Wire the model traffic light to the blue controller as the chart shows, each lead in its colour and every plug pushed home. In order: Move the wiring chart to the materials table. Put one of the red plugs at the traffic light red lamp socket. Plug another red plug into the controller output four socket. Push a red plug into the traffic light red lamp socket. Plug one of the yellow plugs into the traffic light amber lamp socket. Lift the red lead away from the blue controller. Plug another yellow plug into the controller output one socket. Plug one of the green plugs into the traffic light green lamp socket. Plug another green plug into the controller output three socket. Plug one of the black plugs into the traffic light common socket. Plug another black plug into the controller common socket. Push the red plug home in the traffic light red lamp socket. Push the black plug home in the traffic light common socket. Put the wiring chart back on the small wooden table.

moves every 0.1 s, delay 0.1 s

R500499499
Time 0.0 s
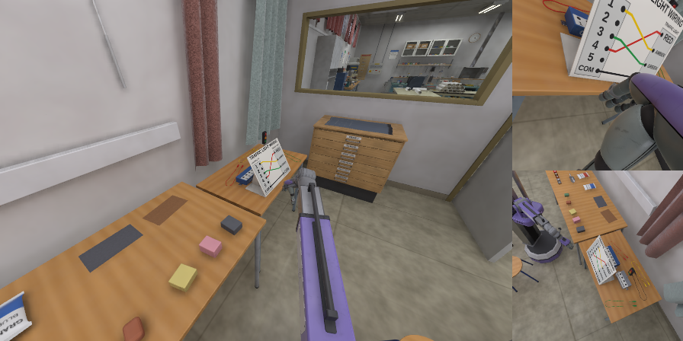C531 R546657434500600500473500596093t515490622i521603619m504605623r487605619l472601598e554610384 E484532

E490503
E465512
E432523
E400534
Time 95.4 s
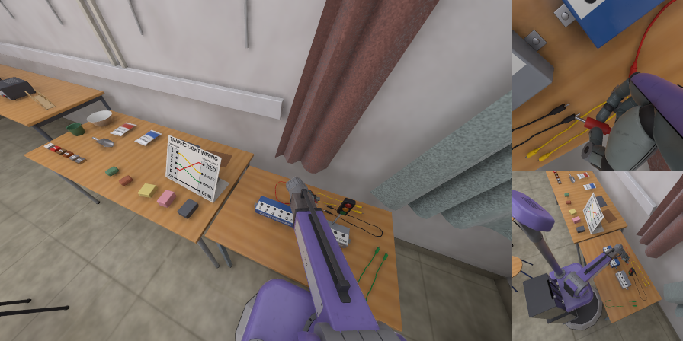C548 R588701373594532495472587541000t518536604i519559604m507533576r492530569l483530561e549652344 E523549

R499501490515514497500i501494497m500499496r500500496l500500498
R500501489515514497500t500504498r500500496l500500498
R500501489515514497500i501494497m500500497r500499496l501500498
R501501487516513497500t500504497m500500498
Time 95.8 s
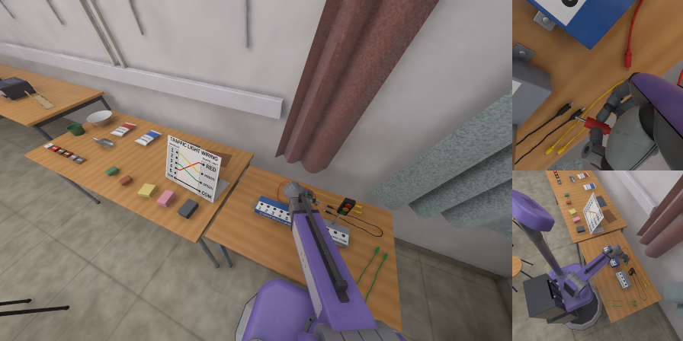C548 R587702370594531483485578561000t518536604i519558604m507532573r492530566l482531559e547654340 E523549

R501502486516513497500m500500498l501500499
R502503485515513497500
R502504484515514496500
R503504483515513495500
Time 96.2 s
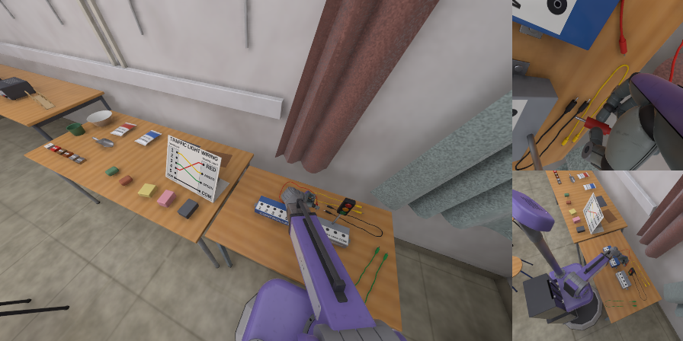C548 R587703364591531473501563577000t518536604i519558604m507532570r492529564l483530557e545657335 E523549

R504504483516513495500
R504504482516512495500
R504503481516512494500
R504503481516511494500
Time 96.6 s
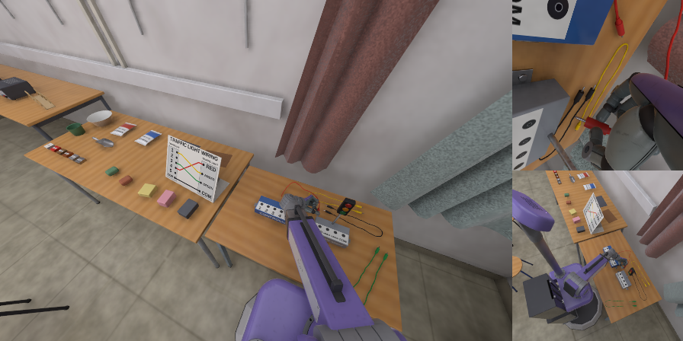C548 R588704358588532464519545587000t518536604i519558604m507532570r492529564l483530557e543662330 E523549

R504502482517510493500
R505502482517509493500
R505501481517509492500
R505500482517508492500
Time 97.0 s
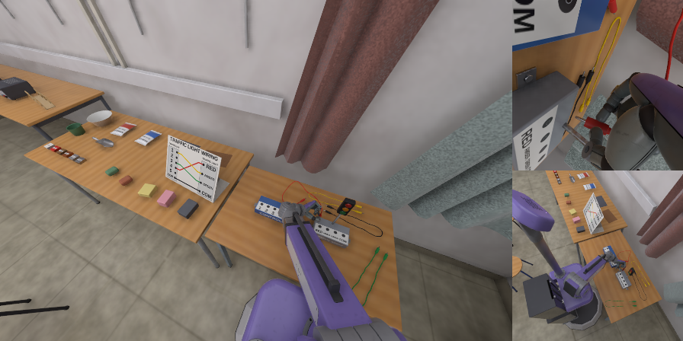C548 R590706350585533460534522591000t518536604i519558604m507532570r492529564l483530557e541667324 E523549

R504499484517507492500t500505497i501493496
R503499487515505494500
R503499490511503495500
R502499494506502497500
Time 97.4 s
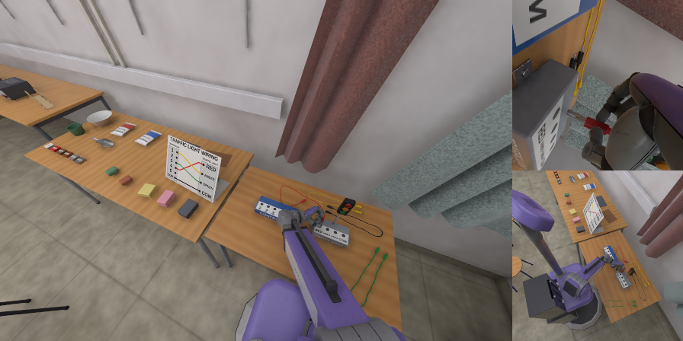C548 R591706344585534459544498590000t518536604i519558604m507532570r492529564l483530557e540672318 E523549

Rt500503498i501495497
Rt500502498i501496498m500500503r499501500l501500502
Rm500500505r499501502l501501504
Rm500501506r499501503l501501505
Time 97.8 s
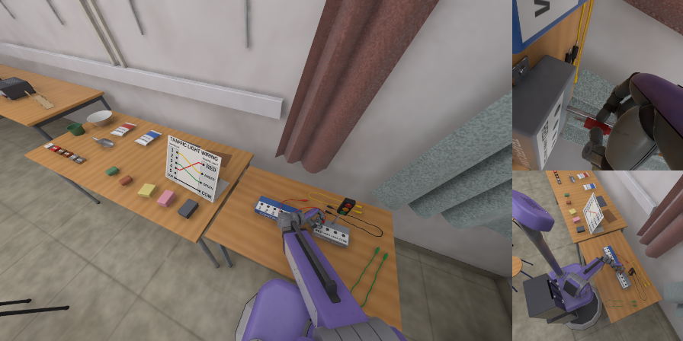C548 R591706343585534460545492589000t518536604i519558604m507532570r492529564l483530557e540673317 E523549

Rr500500503
hold
hold
Rm500500502r499500501l501500502
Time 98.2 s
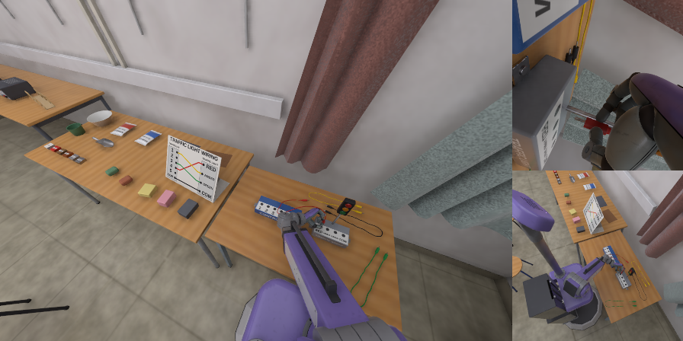C548 R591706343585533460545492589000t518536604i519558604m507533576r492529568l483531561e540673317 E523549

hold
hold
R500501500
R500502499500500499500
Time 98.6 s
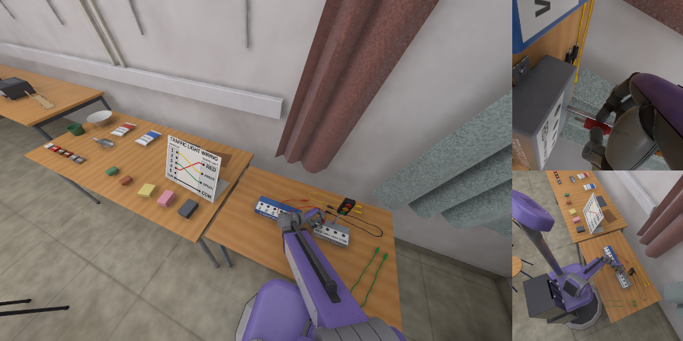C548 R591706343585533460545492589000t518536604i519558604m507533578r492530570l483531562e540673317 E523549

R500503499501500498500
R499504500501500498500
R499505500501500498500
R499506500
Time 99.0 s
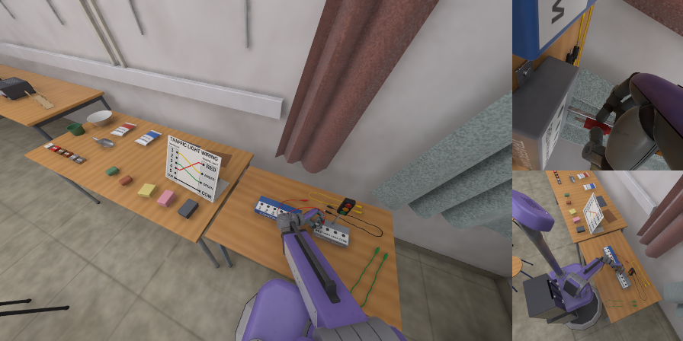C548 R591707343586532460545491589000t518536604i519558604m507533578r492530570l483531562e539675317 E523549

R500506499500500499500
R500505499
R500504499
R501503500
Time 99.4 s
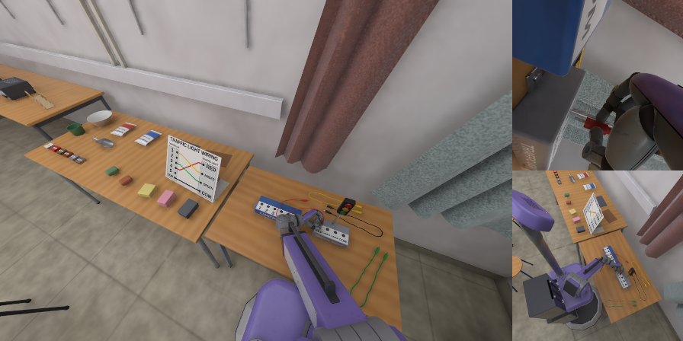C548 R590709343586531460545490589000t518536604i519558604m507533578r492530570l483531562e539678318 E523549

hold
hold
hold
hold
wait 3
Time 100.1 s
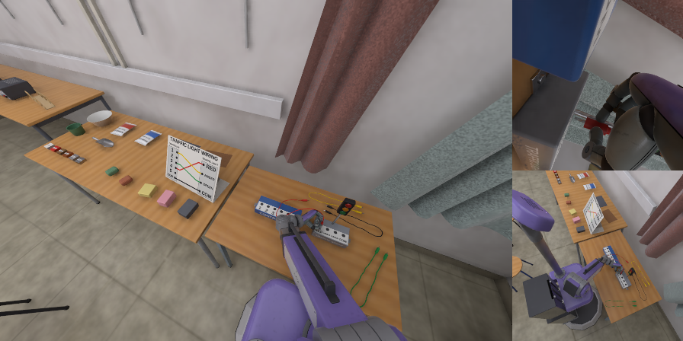C548 R590710343586531460545490589000t518536604i519558604m507533578r492530570l483531562e539679318 E523549

hold
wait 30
R501500499
R501501499
hold
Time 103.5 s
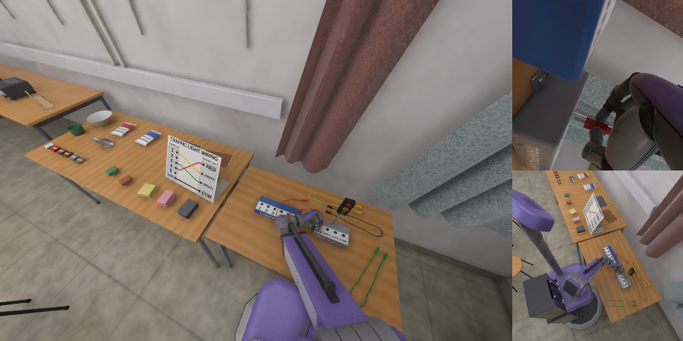C548 R590710343586531460545490589000t518536604i519558604m507533578r492530570l483531562e539679318 E523549

R500501500
hold
R501501499
R501501499
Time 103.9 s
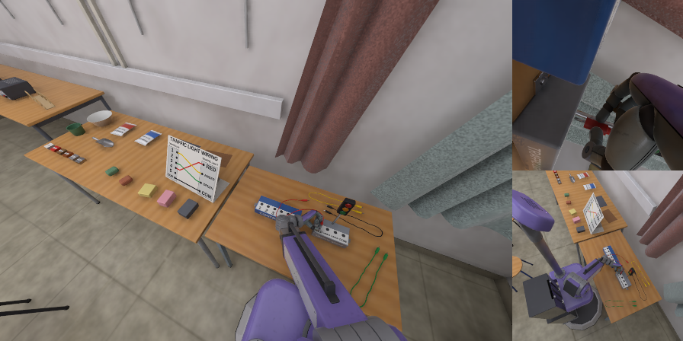C548 R590711343586531460545490589000t518536604i519558604m507533578r492530570l483531562e539679318 E523549

hold
hold
R501501500
hold
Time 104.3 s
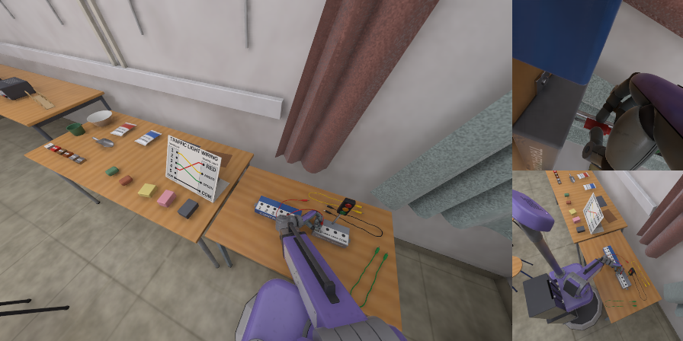C548 R590711343586531460545490589000t518536604i519558604m507533578r492530570l483531562e539680318 E523549

R501502499
R501499499r500500499
Rm500500499r500500498
Rl501500500
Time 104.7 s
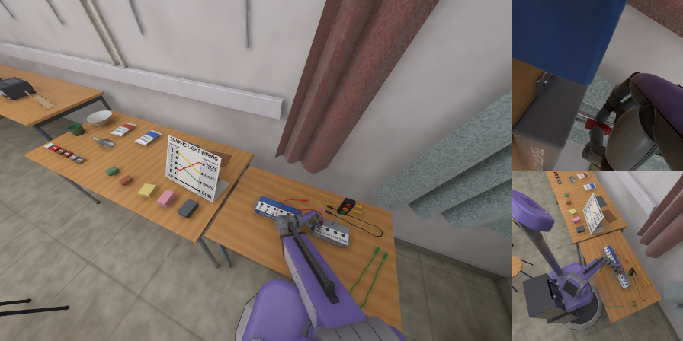C548 R590711343586531460545490589000t518536604i519558604m507533578r492530570l483531562e539680318 E523549

Rt500503498m500500498
hold
hold
Rt500502498
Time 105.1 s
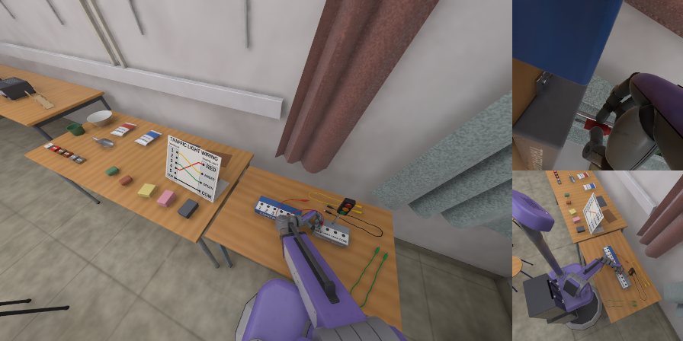C548 R590711343586531460545490589000t518536604i519558604m507533576r492530569l483531562e539680318 E523549

Rm500500501
Rr500500499l501501501
hold
hold
hold
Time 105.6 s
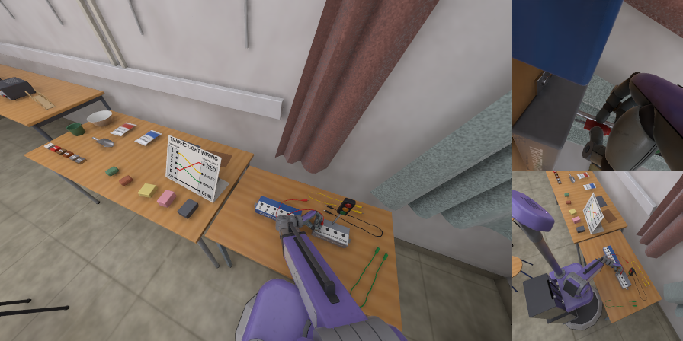C548 R590711343586531460545490589000t518537604i519558604m507533577r492530569l483531562e539680318 E523549

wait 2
R501498500
R500498500
R500498501
hold
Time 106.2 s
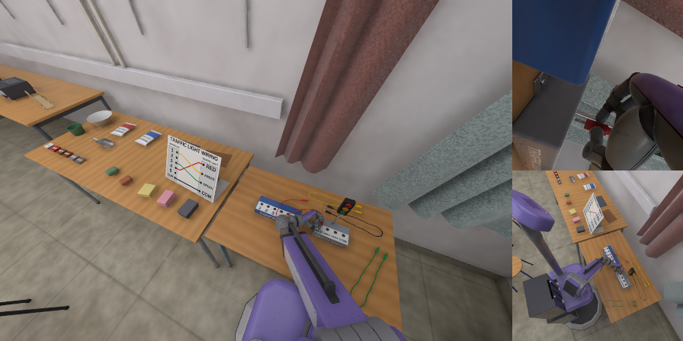C548 R590711343586531460545490589000t518537604i519558604m507533577r492530569l483531562e539679318 E523549

R500499500
R500500499
R500501499
hold
R501501500
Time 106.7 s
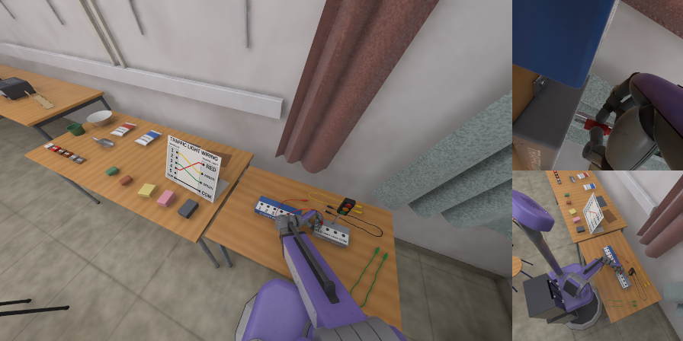C548 R590711344586531460545490589000t518537604i519558604m507533577r492530569l483531562e538679318 E523549

hold
hold
R501501499
hold
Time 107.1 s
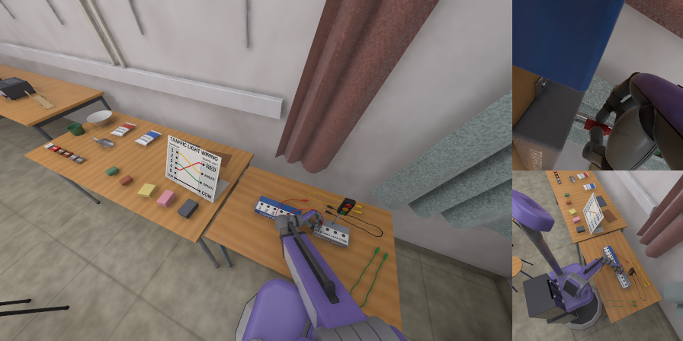C548 R590711344586531460545490589000t518537604i519558604m507533577r492530569l483531562e538680318 E523549

hold
R501499500t500502499m500500501
hold
hold
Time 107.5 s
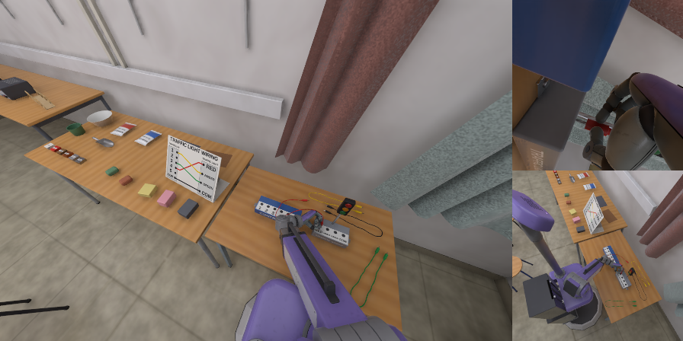C548 R590711344586531460545490589000t518537604i519558604m507533577r492530569l483531562e538680318 E523549

hold
hold
hold
hold
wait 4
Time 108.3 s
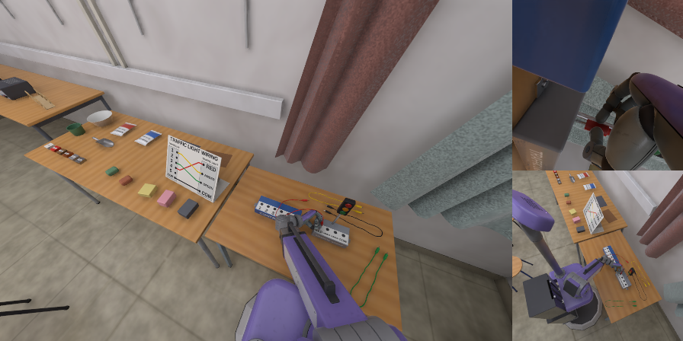C548 R590711344586531460545490589000t517536604i519557604m507533578r492530569l483531562e538680318 E523549

hold
hold
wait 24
R500498499
R500497499
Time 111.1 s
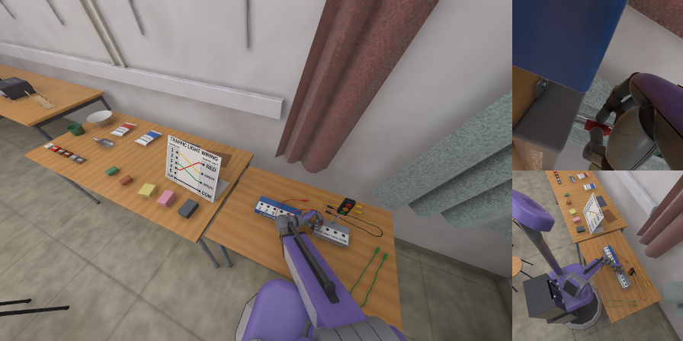C548 R590711344586531460545490589000t517536605i519557604m507533578r492530569l483531562e538680318 E523549

R501496499500501502500
R501496499501502504500
R501497499501503505500
R500498499501503506500
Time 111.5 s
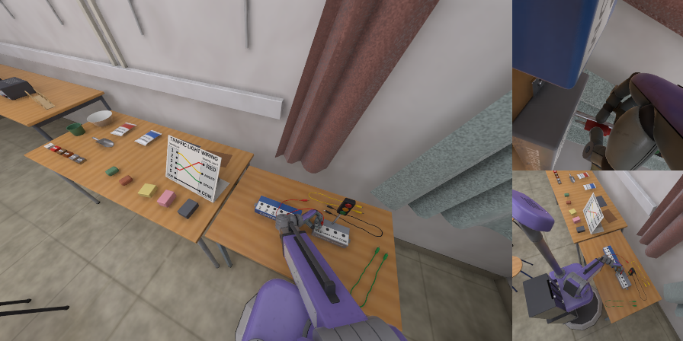C548 R590710344585533459546491588000t517536605i519557604m507533578r492530569l483531562e539678319 E523549

R500499500501504507500
R500499500501504508500
R501499499501504508500
R501499499502503507500
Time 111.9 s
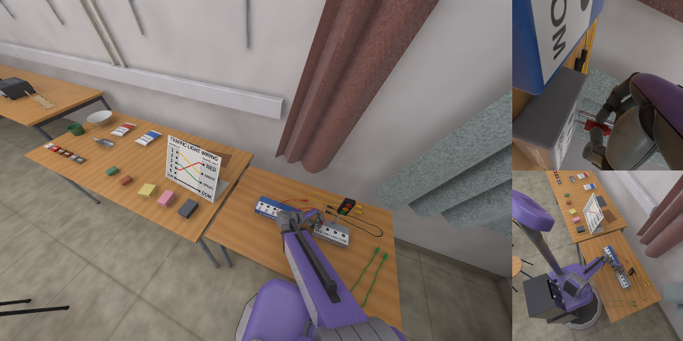C548 R589710344580540456551494586000t517536605i519557604m507533578r492530569l483531562e540674320 E523549

R501499499502503506500
R501499499501502505500
hold
R501499499500501501500
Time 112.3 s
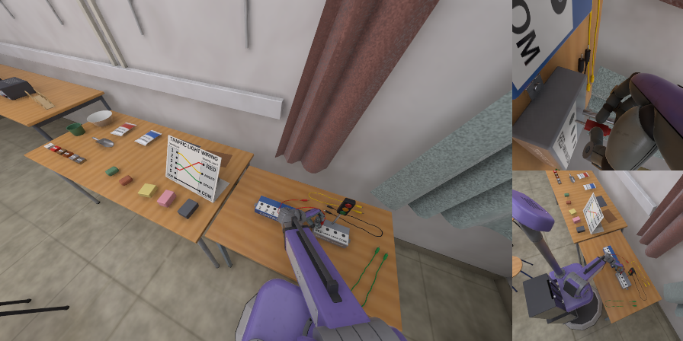C548 R589710343574548453555497584000t517536605i519557604m507533578r492530569l483531562e541671321 E523549

hold
hold
hold
hold
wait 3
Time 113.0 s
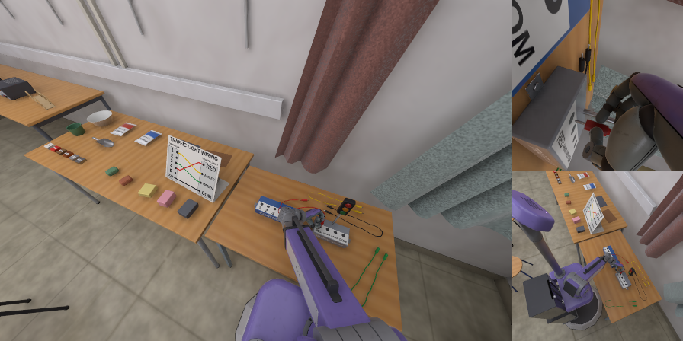C548 R589710343574548453555497583000t517536605i519557604m507533578r492530569l483531562e541670321 E523549

hold
hold
hold
hold
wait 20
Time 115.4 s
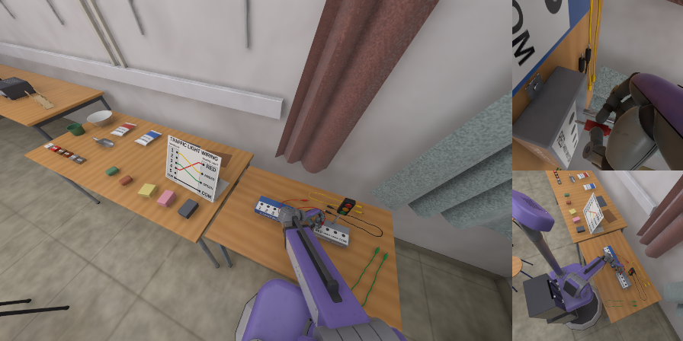C548 R589710343574548453555497583000t517536605i519557604m507533578r492530569l483531562e541670321 E523549

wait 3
R500499500
R500499501
R500500501
hold
R501501499
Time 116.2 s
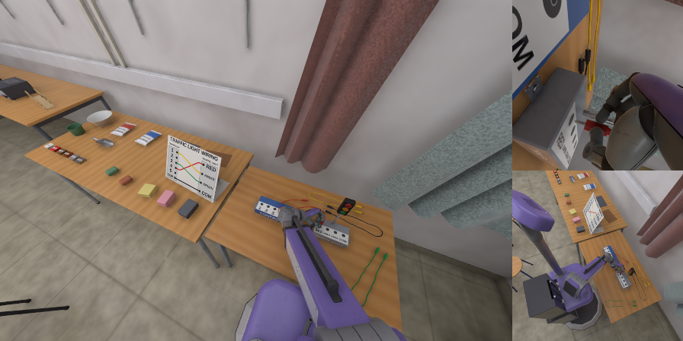C548 R589710344574548453555497583000t517536605i519557604m507533578r492530569l483531562e541670322 E523549

hold
R501501499
hold
R500501500
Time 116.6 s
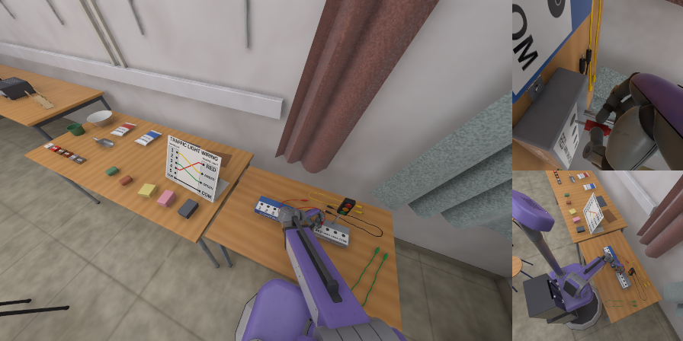C548 R589711343574548453555497583000t517536605i519557604m507533578r492530569l483531562e541671322 E523549

hold
R501501500
R501501499
R501501499
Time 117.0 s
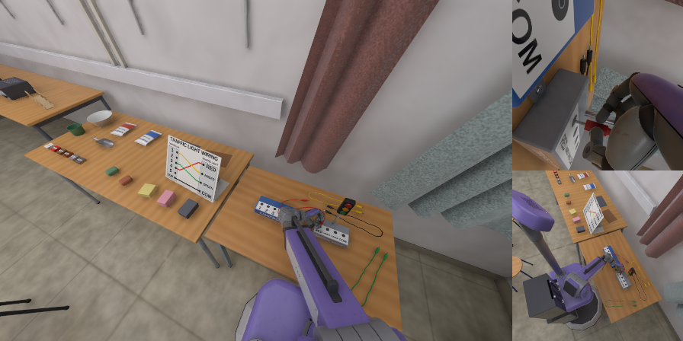C548 R589711344574548453555497583000t517536605i519557604m507533578r492530569l483531562e541671322 E523549

hold
R501501499
hold
R501501500
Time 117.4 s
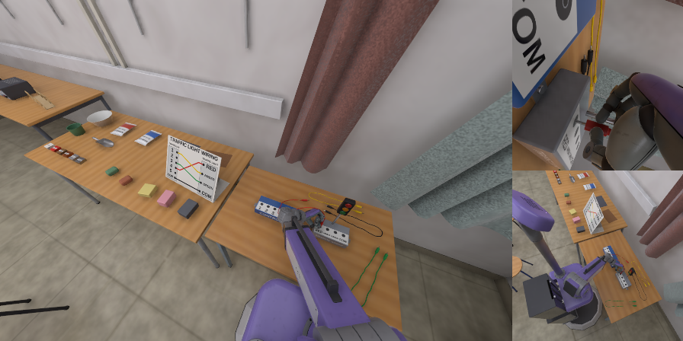C548 R589712343574548453555497583000t517536605i519557604m507533578r492530569l483531562e541672322 E523549

R501501500
hold
R500501499
R500501499
